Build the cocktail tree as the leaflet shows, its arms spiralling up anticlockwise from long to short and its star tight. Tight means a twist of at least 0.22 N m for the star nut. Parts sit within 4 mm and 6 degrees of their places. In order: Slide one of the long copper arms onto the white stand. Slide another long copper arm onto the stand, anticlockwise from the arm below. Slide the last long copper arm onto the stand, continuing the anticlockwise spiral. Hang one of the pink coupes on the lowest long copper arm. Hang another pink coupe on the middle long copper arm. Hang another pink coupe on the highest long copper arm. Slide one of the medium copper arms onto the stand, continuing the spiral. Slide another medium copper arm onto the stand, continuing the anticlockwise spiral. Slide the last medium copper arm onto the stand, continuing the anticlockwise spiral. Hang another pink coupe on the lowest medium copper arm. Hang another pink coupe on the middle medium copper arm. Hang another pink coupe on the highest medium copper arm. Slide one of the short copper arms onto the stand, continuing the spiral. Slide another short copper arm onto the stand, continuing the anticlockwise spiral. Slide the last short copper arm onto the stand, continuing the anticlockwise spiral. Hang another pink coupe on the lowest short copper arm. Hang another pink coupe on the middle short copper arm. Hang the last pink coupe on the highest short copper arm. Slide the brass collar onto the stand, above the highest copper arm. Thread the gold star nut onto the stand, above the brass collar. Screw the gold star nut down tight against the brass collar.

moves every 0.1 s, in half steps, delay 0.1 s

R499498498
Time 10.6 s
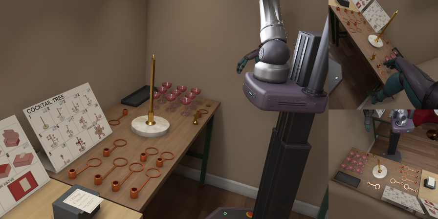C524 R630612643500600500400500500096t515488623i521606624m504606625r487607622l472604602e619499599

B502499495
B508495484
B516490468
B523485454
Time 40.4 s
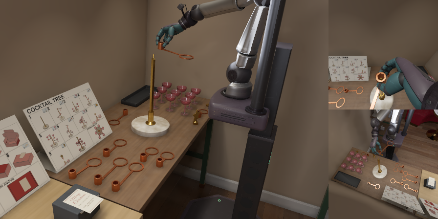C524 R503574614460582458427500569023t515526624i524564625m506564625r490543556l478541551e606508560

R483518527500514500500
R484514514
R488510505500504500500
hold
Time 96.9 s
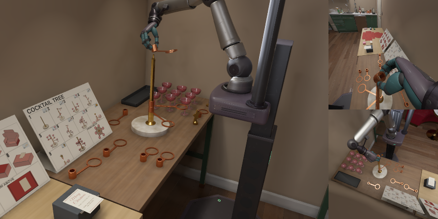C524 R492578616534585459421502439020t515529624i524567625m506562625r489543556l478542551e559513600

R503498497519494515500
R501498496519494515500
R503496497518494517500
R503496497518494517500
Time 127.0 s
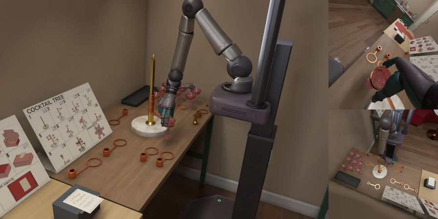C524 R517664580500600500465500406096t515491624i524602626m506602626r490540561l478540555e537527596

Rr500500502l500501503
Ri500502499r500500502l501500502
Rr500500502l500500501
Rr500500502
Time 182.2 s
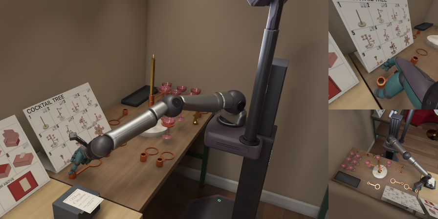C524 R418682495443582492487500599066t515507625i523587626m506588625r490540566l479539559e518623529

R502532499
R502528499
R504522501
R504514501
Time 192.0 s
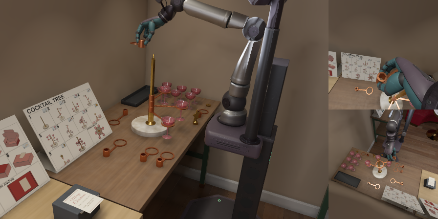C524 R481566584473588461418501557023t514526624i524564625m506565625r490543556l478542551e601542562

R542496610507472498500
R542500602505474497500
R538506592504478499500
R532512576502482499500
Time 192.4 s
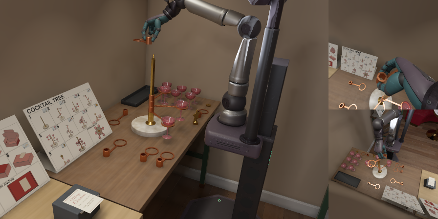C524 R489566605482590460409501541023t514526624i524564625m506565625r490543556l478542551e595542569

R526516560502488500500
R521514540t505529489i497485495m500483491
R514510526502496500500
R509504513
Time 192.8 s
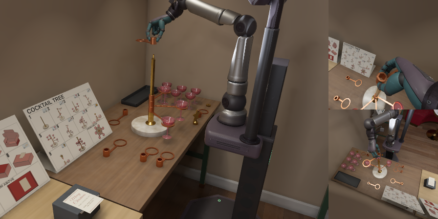C524 R493569615485590460406500535023t514526624i524564625m506565625r490543556l478542551e594542573

hold
hold
R504498501
hold
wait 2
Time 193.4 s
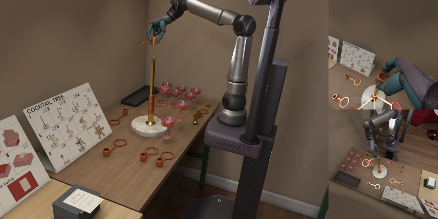C524 R494569616486591460406500534023t516526624i523564625m506565625r490543556l478542551e594542573

hold
R500498498
R500500498
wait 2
Rt502529490
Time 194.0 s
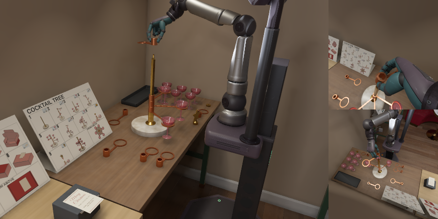C524 R494570616486591460406500534023t516526624i523564625m506565625r490543556l478542551e594542573

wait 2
R502502500502498500500
R502506500504496501500
R502516500508494502500
R502524500510492502500
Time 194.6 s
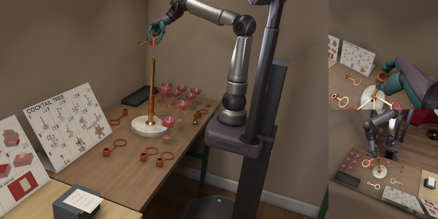C524 R493571616486591462405499533023t515526624i523564625m506565625r490543556l478542551e594542573

R502532499513490505500
R502536499513490505500
R502538499513490505500
R500540498512492503500
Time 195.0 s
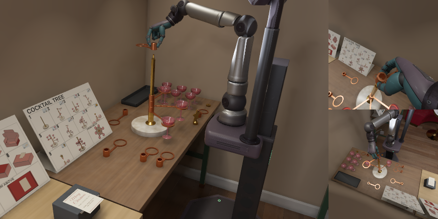C524 R493577616486593467404495527023t515526624i523564625m506565625r490543556l478542551e595542571

R500540500
R502538500
R504530501
R504520499
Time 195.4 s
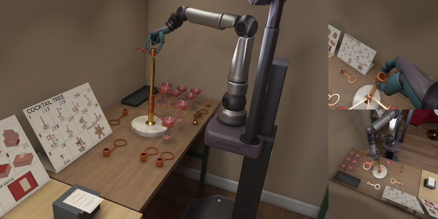C524 R493584616486594470403494525023t515526624i523564625m506565625r490543556l478542551e595541571

hold
hold
R502498500
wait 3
R502498500
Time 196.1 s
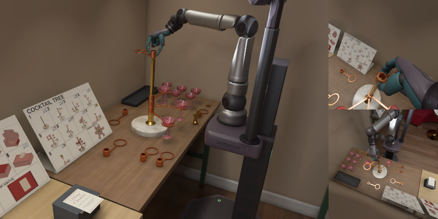C524 R493586616486594470403494525023t515526624i523564625m506565625r490543556l478542551e595541570

R502502500
R502506500
R502510500
R504510501
R504512501
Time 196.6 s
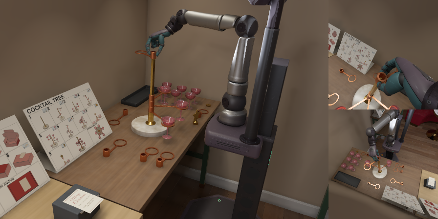C524 R493587616486594470403494525023t515526624i523564625m506565625r490543556l478542551e595541570

R504512499
R502516500
R502516500
R502518500
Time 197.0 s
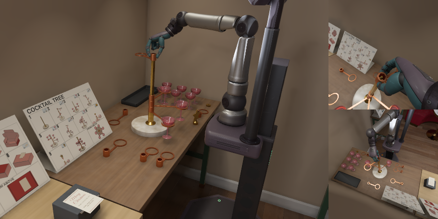C524 R493590616486594470403494525023t515526624i523564625m506565625r490543556l478542551e595541570

R502520500
R502522500
R502522500
R502524500
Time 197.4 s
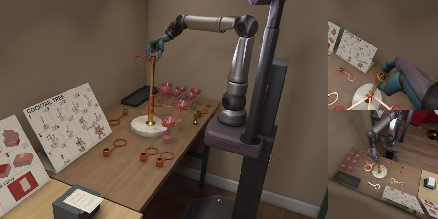C524 R493593616486594470403494525023t515526624i523564625m506565625r490543556l478542551e595541571

R502524500
R502516500
hold
hold
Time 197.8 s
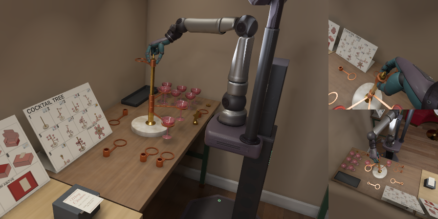C524 R493597616486594470403494525023t515526624i523564625m506565625r490543556l478542551e595541571

hold
R502498500496500501500
R504498501491500504500
R503498503484500504500
R503500505480500505500
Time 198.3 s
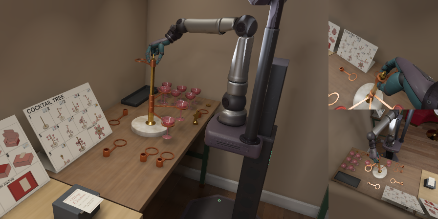C524 R493597616485593466403493525023t515526624i523564625m506565625r490543556l478542551e594542572

R503500505476500506500
R503502505476500506500
R503502505478500505500
R503500503483500504500
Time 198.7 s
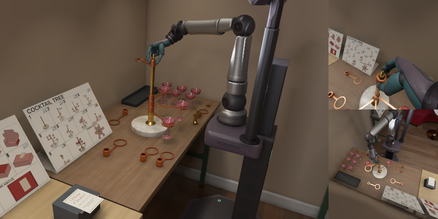C524 R493597616482588455404494526024t515526624i523564625m506564624r490543556l478542551e593542574

hold
hold
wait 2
R502506500
R502512500
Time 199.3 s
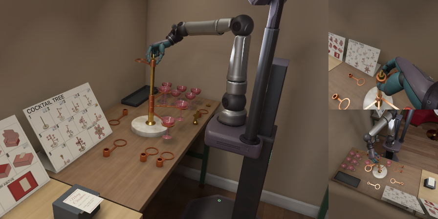C524 R493598616481585450404494526024t515526624i523564625m506565624r490543556l478542551e592542576

R502526500
R502538500
R502552500
R502564500
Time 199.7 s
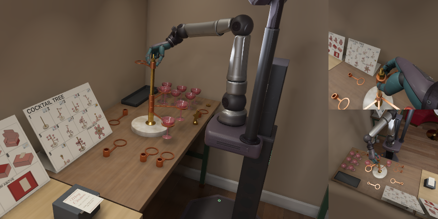C524 R493602616481585450404494526024t515526624i523564625m506565624r490543556l478542551e591542578

R502574500
R502582500
R502586499
R502588499
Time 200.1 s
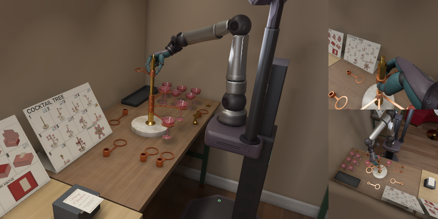C524 R493613616481585450404494526024t515526624i523564625m506564624r490543556l478542551e590542581

R502582499t502527491i498487495m499485492e490508541
R504572499t502524493i498489496m499486493r500501499
R504558499t502522494m499487494
R502548499t502525492i499488496m500486493
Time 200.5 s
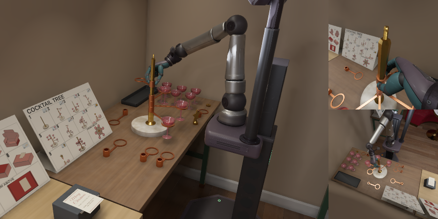C524 R493627616481585450404494526024t515526624i523564625m506565624r490543556l478542551e588543587

R502534499t503528490i499486495m500484492
R502524499t503530489i498485495
R502518499t503527491i498487496m499485493
R502516499t502520494i498490497m499488494
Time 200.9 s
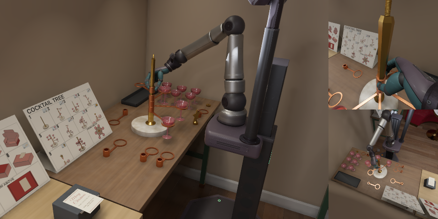C524 R493634616481585450404494526024t515526624i524564625m507565624r490543555l478542550e586544591

R502514499
R502510499
R502506499
hold
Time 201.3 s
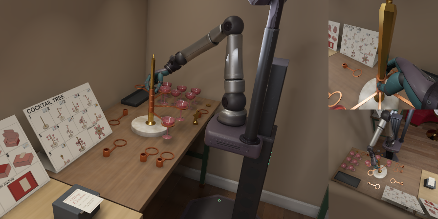C524 R493637616481585450404494526024t515526624i523564625m506565624r490543555l478542550e585545593

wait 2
Rt501510498i499495499m500494498
Rt500499500i500499500m500499500
Rt500498500i500502500m500502500
Rt500496500i500504500m500504500
Rt500491500i500513500m500512501r500499502l500499501
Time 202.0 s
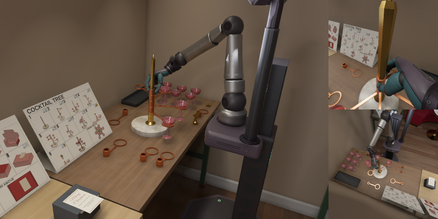C524 R493638616481585450404494526028t514523624i523566626m506566624r490543555l478542550e585545593

Rt501480500i500523499m500521501r500496504l501498505
Rt500484500i500518499m500519501r500499505l500498504
Rt500491500m500511500r500499503l501498506
Ri500502500m500503500r500500506
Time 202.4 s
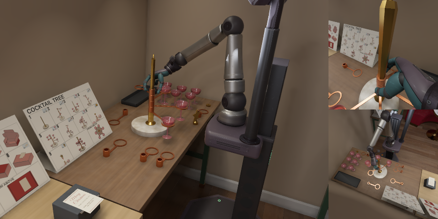C524 R493638616481585450404494526066t515506624i523587625m507587625r490541560l478540554e585545593

Rl501500504
Rr500499504l500500502
Rr500500502l500500502
hold
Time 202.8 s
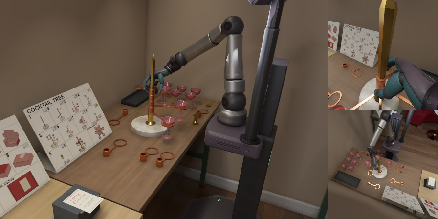C524 R493638616481585450404494526067t515506624i523588625m507588625r490540566l479539560e585545593

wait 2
Re485498488
Re476498479
Re472498474
Re473498475
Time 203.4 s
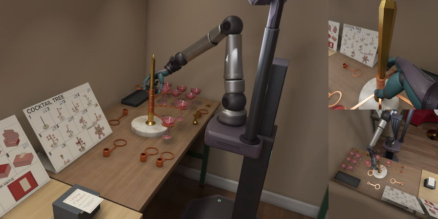C524 R493638616481584450404494526067t515506624i523588625m507588625r490540566l479539560e584545591

Re473500475
R502500500e473500477
Re473502477
Re473502477
